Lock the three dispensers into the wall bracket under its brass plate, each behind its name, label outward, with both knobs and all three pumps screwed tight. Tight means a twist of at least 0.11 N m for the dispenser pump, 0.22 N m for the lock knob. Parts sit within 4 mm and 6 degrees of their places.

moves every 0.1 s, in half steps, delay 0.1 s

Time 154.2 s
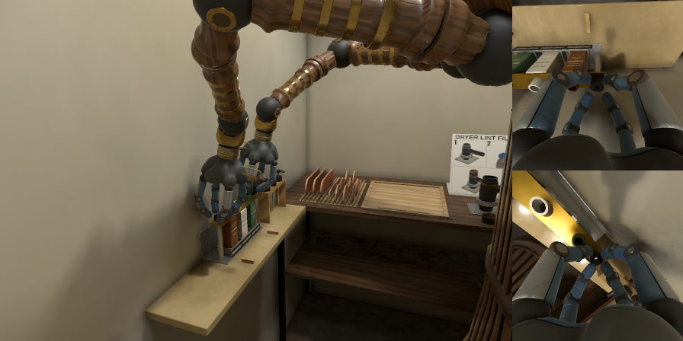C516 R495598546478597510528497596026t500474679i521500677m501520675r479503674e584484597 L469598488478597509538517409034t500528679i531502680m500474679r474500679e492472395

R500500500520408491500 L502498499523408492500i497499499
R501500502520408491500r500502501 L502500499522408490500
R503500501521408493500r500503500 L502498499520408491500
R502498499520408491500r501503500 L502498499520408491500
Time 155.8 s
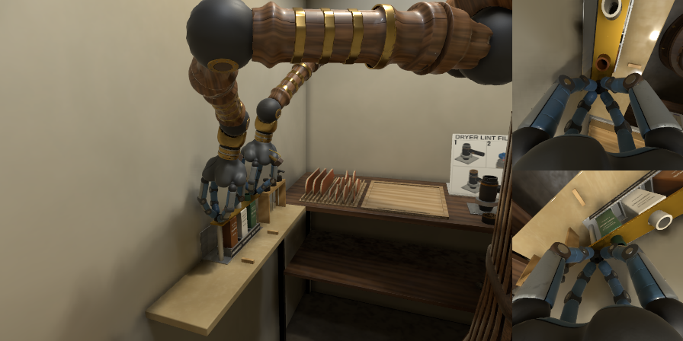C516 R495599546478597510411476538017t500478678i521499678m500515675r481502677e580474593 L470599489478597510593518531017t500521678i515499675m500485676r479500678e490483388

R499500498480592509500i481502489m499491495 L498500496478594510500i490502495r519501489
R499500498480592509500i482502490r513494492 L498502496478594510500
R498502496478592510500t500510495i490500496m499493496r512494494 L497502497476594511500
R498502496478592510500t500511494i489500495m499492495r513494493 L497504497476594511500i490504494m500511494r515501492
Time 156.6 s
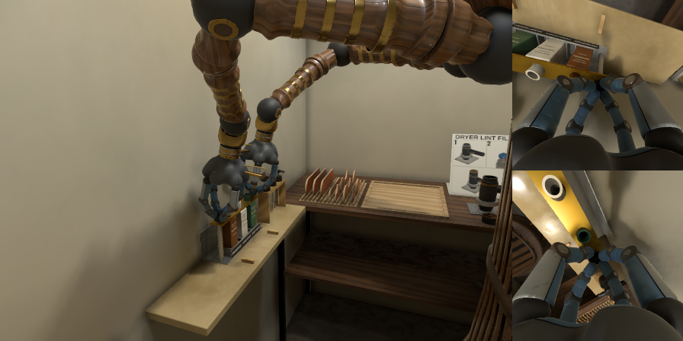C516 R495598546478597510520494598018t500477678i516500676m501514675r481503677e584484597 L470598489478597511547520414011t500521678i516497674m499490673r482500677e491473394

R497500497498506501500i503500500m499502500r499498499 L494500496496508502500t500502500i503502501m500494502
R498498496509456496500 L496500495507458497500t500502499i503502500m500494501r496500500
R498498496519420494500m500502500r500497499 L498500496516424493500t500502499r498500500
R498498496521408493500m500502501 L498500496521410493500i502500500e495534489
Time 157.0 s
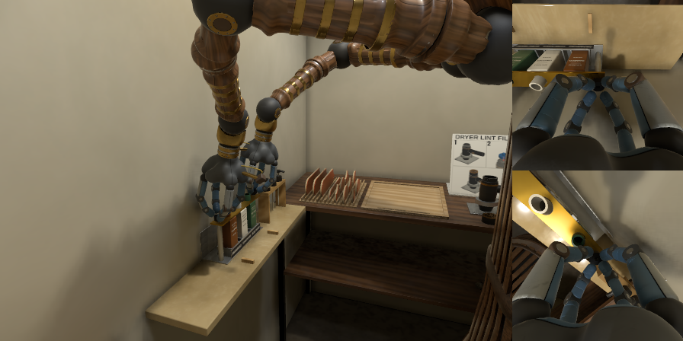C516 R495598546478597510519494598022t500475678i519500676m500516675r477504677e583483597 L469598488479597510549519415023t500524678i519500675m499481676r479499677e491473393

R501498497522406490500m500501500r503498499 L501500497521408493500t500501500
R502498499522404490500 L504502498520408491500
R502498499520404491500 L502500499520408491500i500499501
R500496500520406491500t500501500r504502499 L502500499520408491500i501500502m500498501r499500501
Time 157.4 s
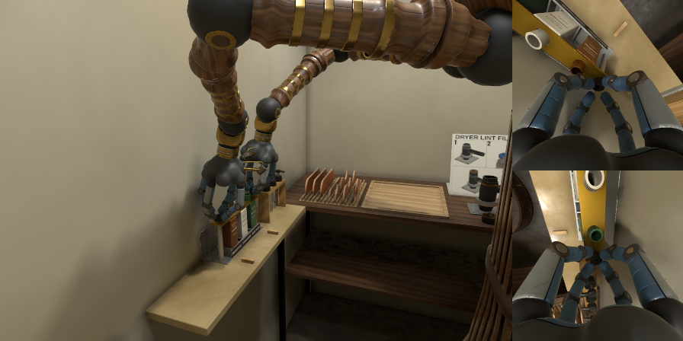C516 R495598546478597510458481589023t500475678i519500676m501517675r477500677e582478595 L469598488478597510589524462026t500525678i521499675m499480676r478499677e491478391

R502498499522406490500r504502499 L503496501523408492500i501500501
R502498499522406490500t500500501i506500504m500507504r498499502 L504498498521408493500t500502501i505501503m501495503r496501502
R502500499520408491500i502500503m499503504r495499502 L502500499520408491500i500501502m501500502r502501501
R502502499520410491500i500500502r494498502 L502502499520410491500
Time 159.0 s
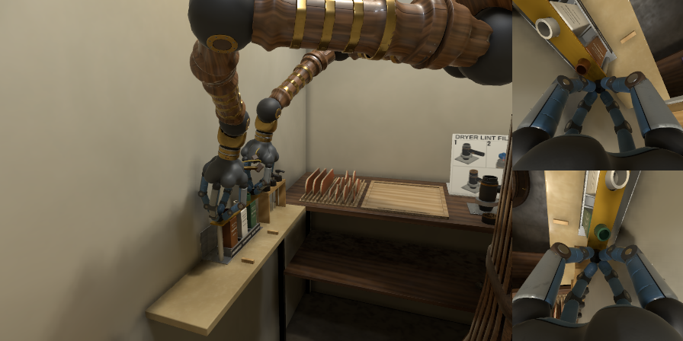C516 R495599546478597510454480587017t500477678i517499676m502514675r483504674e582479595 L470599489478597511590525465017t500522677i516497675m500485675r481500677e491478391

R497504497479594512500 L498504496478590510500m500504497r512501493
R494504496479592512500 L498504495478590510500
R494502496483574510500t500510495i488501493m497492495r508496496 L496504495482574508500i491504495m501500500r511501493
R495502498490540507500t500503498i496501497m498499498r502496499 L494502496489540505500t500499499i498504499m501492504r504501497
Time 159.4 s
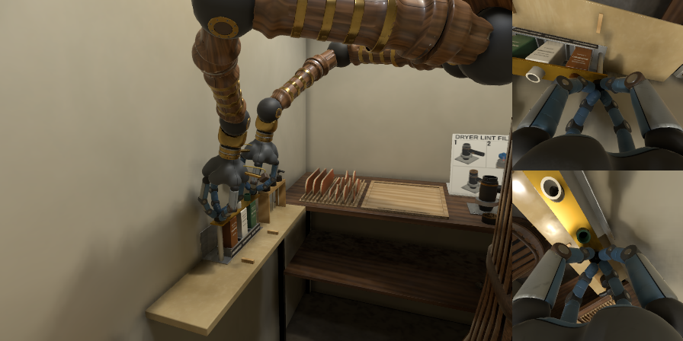C516 R496598546479597510530496595012t500483675i516499676m502514675r483506675e584486598 L470598489478597511537518409006t500519676i516495674m499494670r482500676e492472395

R495502498495514504500t500492503i509500502m498508502r494496502 L494500496495512502500t500505502i507504503m501483508r495500501
R495502498499504503500t500489504i517500507m499512504r491496504 Lt500507504i510504505m501481509r491500503
Rt500489505m500512505r490496505 Lt500507504i511505505r489500504
Rm500507503r491495505 Lt500505502i511505505r494500502
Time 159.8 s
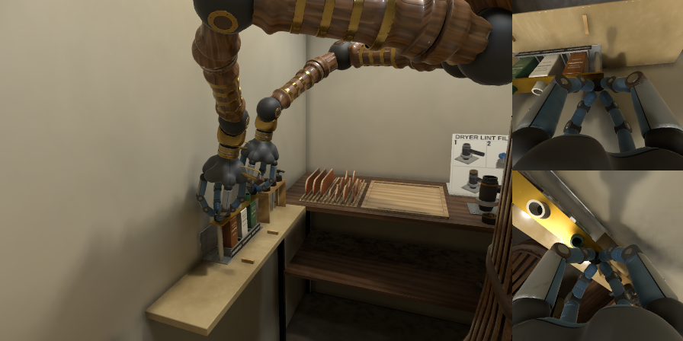C516 R495598546478597510541500591027t500476678i522500677m500522677r479505676e585486598 L469598489478597510526515405028t500525678i520496675m500478678r477500678e492471395

Rt500499501r491494505 Lt500501500i511506505
R500500496504482500500r496495502 L502500499504482498500m500499500
R503496497513446494500t500501499r501499499 L504496498513446494500i499500500
R504494498518418492500 L504494498519418494500i497498499
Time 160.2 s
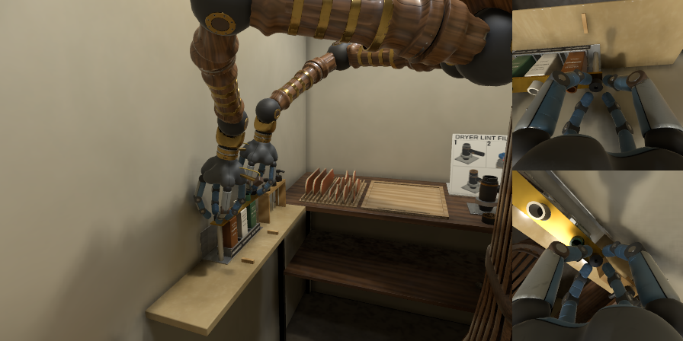C516 R494599546478597510530497595034t500473679i526500679m500527679r470499680e584485597 L469599488478597509537517408034t500527679i530502680m500474679r474500679e491472394

R502496499520408491500r503501499 L504496498521408493500
R504498498520408491500 L503498501522408490500i498499499
R502498499520408491500 L502500499522408490500
R502500499522408490500 L501500497520408491500
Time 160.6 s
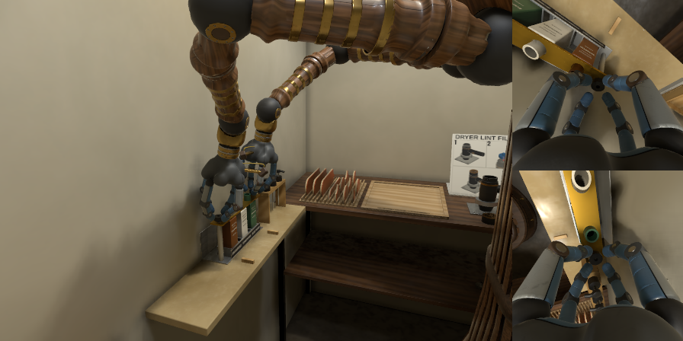C516 R495598546478597509462482591034t500473679i526500679m500527679r473500679e582479595 L469598488478597510587524457034t500527679i527500679m500474679r474500679e491477391

R502498499522408490500 L502500499520408491500
R502498499520410491500 L502498499523408492500e497536488
R502498499520410491500t500501501i498500500m500497500r503500500 L502498499523408492500t500498500i498500500m500502500r501500500
R502500499522408490500t500505500i494500500m500494500r506500500 L504500498520410491500t500495500i494500500m500505500r505500500
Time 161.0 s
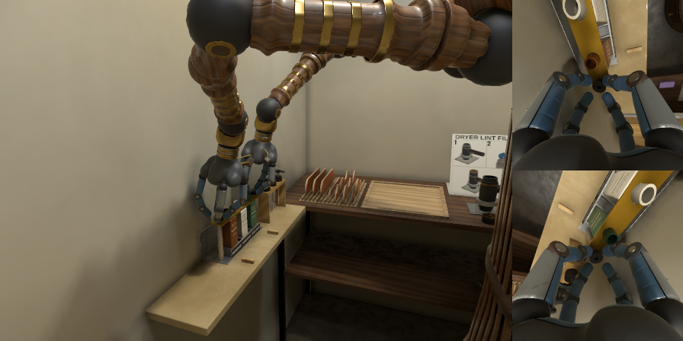C516 R494598546478597510412476541034t500473679i526500679m500527679r473500679e580474593 L469598488478597510594519528034t500527679i527500679m500474679r474500679e490483388

R502502499522408490500 L502502499520410491500t500495500m500505500
R503502501516430493500t500501499i494500499m500494499r506500499 L502504499516428493500t500500499i494500500m500506500r505500500
R503502501507464497500t500504498i495500497m500495497r505500497 L500502500508464499500t500498499i498500499m500502499r501500499
R500502500498510501500t500509495i488499493m500489493r511500493 L500502500499510503500t500493497i492500496m500508496r508501496
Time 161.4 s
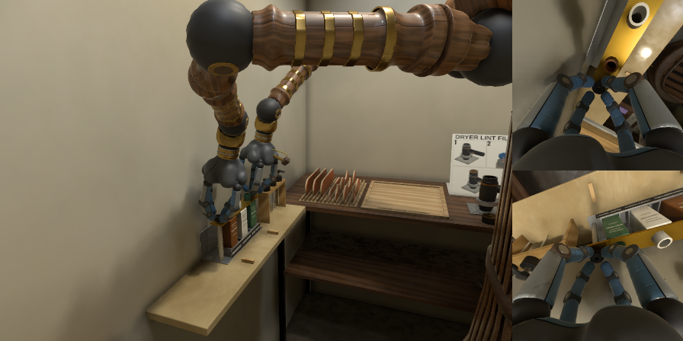C516 R495599546478597510404480482025t500476679i522501680m500520679r479500679e579471591 L469599488478597510564506577026t500525679i521500679m500479679r477499679e490488386

R501500502487556506500t500512494i485499491m500486492r515501491 L503502501487556506500t500487495i486500492m500513492r514501492
R502500499480584509500t500510495i487499492m500491495r512500493 L502500499480584509500t500486493i483500490m500516490r519501490
R502500499478594510500t500511495i485500491r513499493 L500500500478594510500i487500492m500515491
R502500499478594510500t500512493i482500489m500493496r514498492 L499502498478596510500i490501494m499510495r519502490
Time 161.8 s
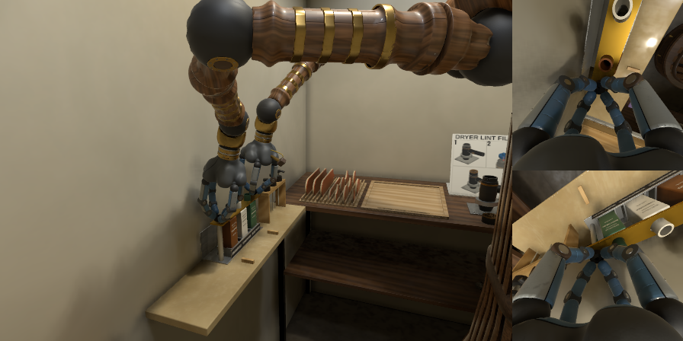C516 R495599546478597510407476527017t500477678i522500678m500514675r482501677e580474593 L469599488478597510589516542017t500521678i515499676m500485675r478499678e490482389

R499500498478592510500t500512494 L498502496478594510500r519502489
R499502498478592510500i482499490 L498502496478594510500i491502495r520502488
R499502498478594510500t500511495i487499494m500494497r512497494 L498502496478594510500
R498502496478594510500t500512494i490498496 L496504495476594511500
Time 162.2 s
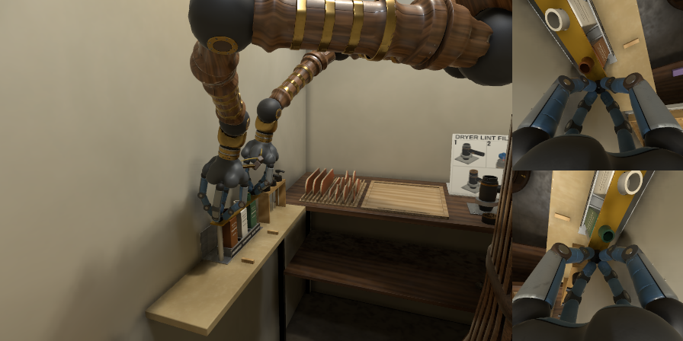C516 R495599546478597510449480584017t500478678i517500676m500514675r482501676e582479595 L470599489478597511593524471017t500521678i515498675m499485676r480500677e491477391

R497502497478592510500t500510495i491499496r510497495 L497504497476594511500t500491495i492503496m500508495r511501494
R497504497478592510500t500504498i497500498m499498499r504499498 L496504495476594511500t500496498i497501498m500503498r504500498
R494504496478592510500t500500499i501501499m499501500r499500500 L496506495476594511500t500501500i500500501m501499500r499499501
R494502496484570507500t500499499i502501499m499502500r499500500 L494504496482570508500t500501500i501500501m501498500r498499501e503480527
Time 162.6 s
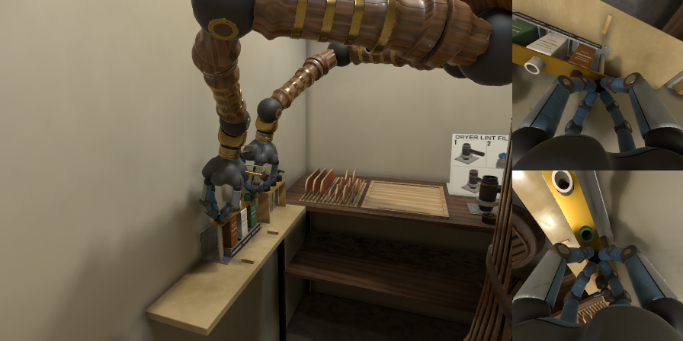C516 R496599546478597510518494598018t500477679i517499676m501515675r481502677e584485597 L470598489478597511549520415017t500522678i516498674m499485676r481501676e492472395

R495502498492534506500t500498500i503501500r499499500 L493500494491534504500t500502499i502501501m501497500r497499500
R497500497503486501500t500497500i504500500m499502500r499498499 L493500494502488499500t500502499i503502501m500497500r496500500
R498500496513440494500t500498500m500503501r500497499 L496502495513442494500i503502500m500497500
R498500496520414491500r501497499 L498500495518414492500t500501500i502502500r499500500
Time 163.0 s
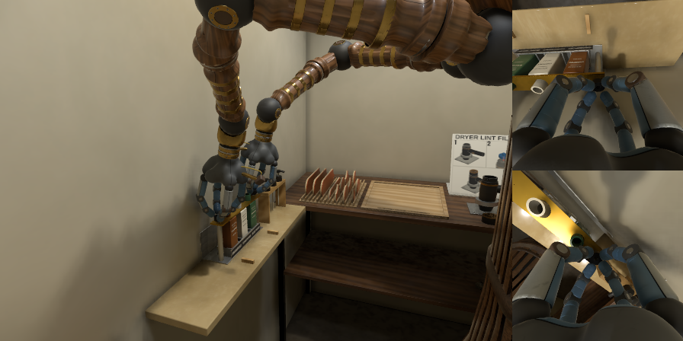C516 R495599546478597510528497596022t500474678i520500676m500517674r478503677e584485597 L470598489479597510539518410023t500524678i518498675m500482676r478500677e492470395

R499498498521406493500r501497500 L498500495518408492500
R502498499521406493500r503499499 L501502497521408493500
R500498500520406491500 L500500500521408493500i500498500
R500498500522406490500r504502499 L502500499520408491500
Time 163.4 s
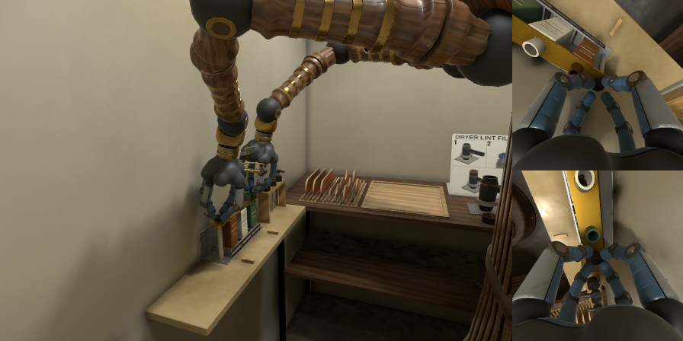C516 R495599546478597510459482589025t500474678i521500676m501518675r477499677e582479595 L469598488478597510588524460025t500525678i520500675m500481676r478500677e491475393

R500496500522408490500r504503499 L502500499520408491500
R502498499520408491500 L502498499521408493500t500499500i499500500
R501498497520408491500t500499501i504500504m499505504r496501502 L504498498521408493500t500502501i505501504m500497503r498500502
R504500498522408490500i502500503m499502503 L504500498522408490500i503501504m500499503r500500502
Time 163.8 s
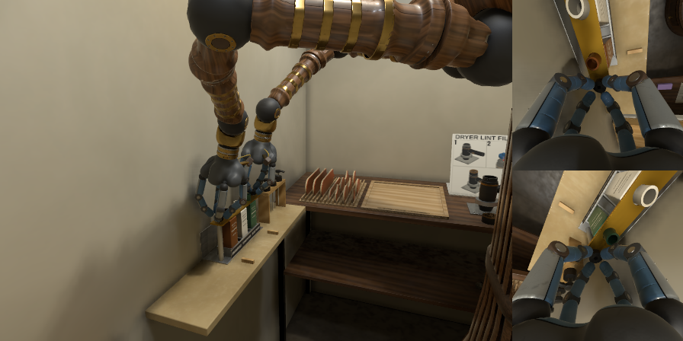C516 R494599546478597510414476546025t500474678i521500676m501518675r479501676e581475593 L469598488478597509596520522026t500526678i520499675m500480676r478500677e491478391

R504502498520410491500i500500502m500501503r494499502 L502502499522410490500i501501503m500500502r501500502
R502502499515436493500i496500500m500497501r497499501 L502504499515436493500i497501500m500503500r504500500
R502502499507472497500i495500500 L502502499506472499500t500499500i499500500m500501500r501500500
R503502501495520502500t500505498i495500497m500495497r506500498 L503502501495520504500t500494498i493500496m500508496r508501496
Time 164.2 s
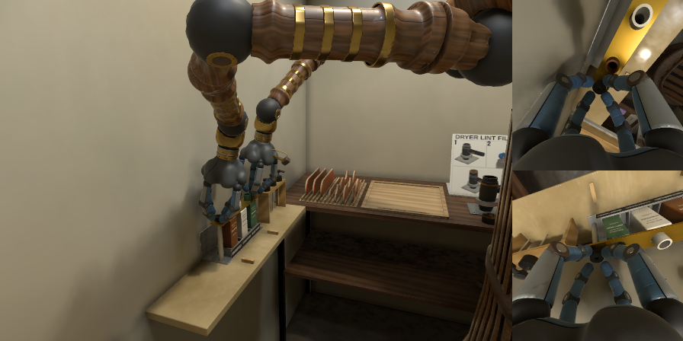C516 R494599546478597510404480482028t500473679i522500679m500520679r474500679e579471591 L469599488478597510563506577028t500527679i522500679m500480679r477499679e490484388

R503500501485564507500t500510495i489500493m500490493r513500494 L503500501485564507500t500489495i486500492m500514492r515501492
R503500503480586509500t500512495i487500492m500487492r515500493 L501500502480588509500t500488494i483500490m501517490r518500490
R503500501480592509500t500510495i486501492m500488493r513499493 L501498502480592509500i486501492
R502500499480594509500t500510495i484501491r512499493 L502500499480592509500t500491495i494502497m501510494r516498491
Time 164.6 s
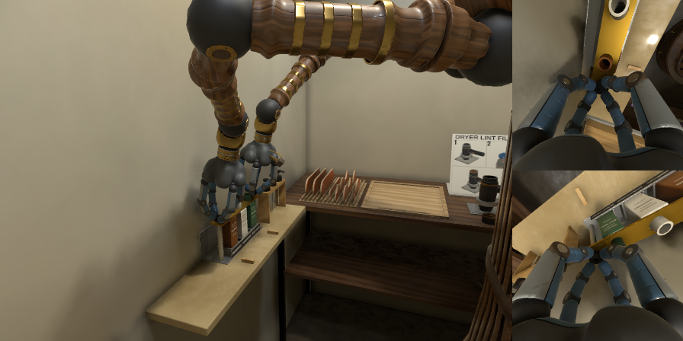C516 R495599546478597510408476531018t500477678i520499677m501515675r480501676e580475593 L469599488478597510591517537017t500524678i516499675m500487675r479501678e491479390

R502500499478592510500t500509495i485502492m500494497r510498495 L502500499478592510500t500491495i492502496m499507496r518498490
R502500499478592510500t500510494i484502491m500493496r511498494 L501500497478592510500t500491495m499509495r519498489
R501502497478592510500t500510495i487501493r510497495 L501502497477592508500i491504496
R499502498480592509500t500508495i493499496m500494497r509497495 L500502496477592508500i489502494m500511493r517500490
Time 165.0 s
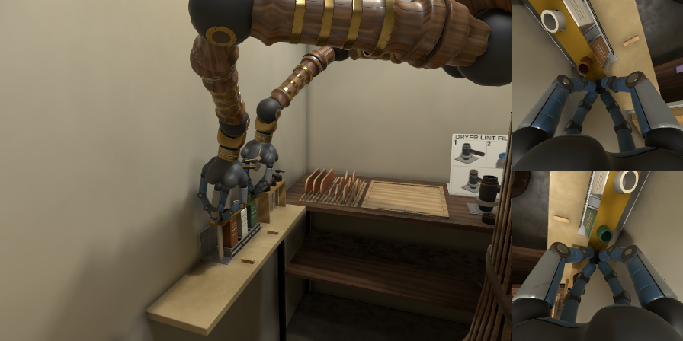C516 R495599546478597510453481586017t500477678i516501675m501514675r480502676e582480596 L469599489478597511591525466017t500523677i516498675m500486675r480500678e491474393

R498502496478592510500t500509495i492499496m499493497r510497495 L498504496478592510500r514501492
R498502496478592510500t500511494i491500494m499493496r511496494 L498506496478590510500
R498502496478588510500t500510495i492500495m498494497r510497495 L498504495476588511500
R497502497485560507500t500504498i497500498m499497498r504499498 L495502494484562507500t500493497i493502497m502507495r510500494
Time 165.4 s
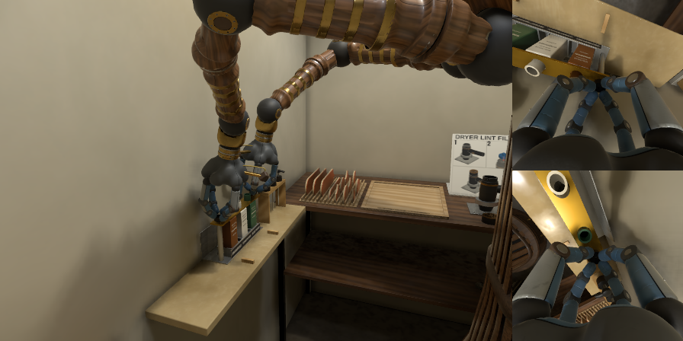C516 R495599546478597510522495597017t500477677i516500675m501514675r481501675e584486598 L470599489478597511545520413017t500522677i516497674m498486675r482500677e492470396

R496500495494526505500t500498501i501500500m500499500r499500500 L495502494493526503500t500499500i502503501m502497500r501500499
R496500495499508503500t500496501i503500501m500501500r499500500 L495500494496506502500t500503502i509503504m502489503r493500502
Rm500501500 Lt500504502i511503505m501487504r490500503
Lt500505502i511504505
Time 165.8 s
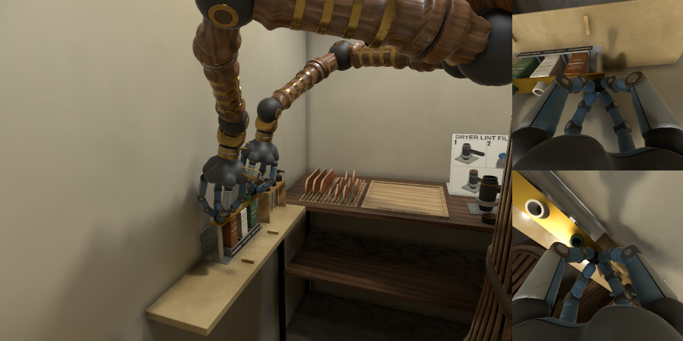C516 R495598546478597510542500591020t500476678i516500675m500515675r478503676e585487598 L469598489479597510525516405024t500524678i519497675m500481676r480500677e492469397

Rt500501500r501498499 L500504496t500503501i511504505r495500501
R498502496500496500500t500501500m502500500 L500504496501496502500t500501500i510504504r499500500
R500500496505466498500r502497499 L504498498508468499500i502501501e493538484
R499500494515428493500 L504496498515430493500i498499499
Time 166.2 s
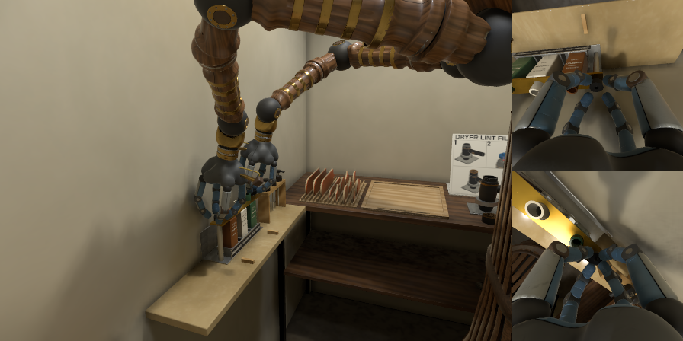C516 R495599546478597510538499592020t500476678i518500676m500516675r477503676e584486598 L469599488478597510529516406035t500527679i530501680m500473679r473500679e492471395

R499500494520410491500r503497499 L503498497520410491500e494542481
R500498496521406493500 L502498499522408490500i497499499
R502498499520406491500m501498499 L501500497522408490500
R500498500522406490500r503502499 L502498499521408493500
